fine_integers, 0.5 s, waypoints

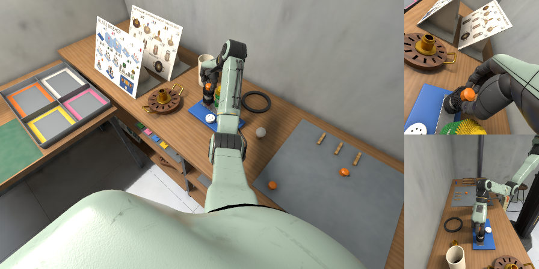R 631 491 157, 0 -1 -100, 33 94 0, 29, tips 20 32 148, 31 81 150, 9 80 150, -13 48 80. Base. Camera 84 48 767, 42 38 -83, 67 -74 0
63109,49114,15700,5249,30927,-68,2944,1958,3190,14836,3107,8090,14975,860,7997,14962,-1320,4814,7955,0,0,0

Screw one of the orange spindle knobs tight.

62967,49125,15731,12564,28829,-6,725,2226,5796,14009,2950,6808,14652,735,6817,14523,-1320,4813,7558,4,0,0
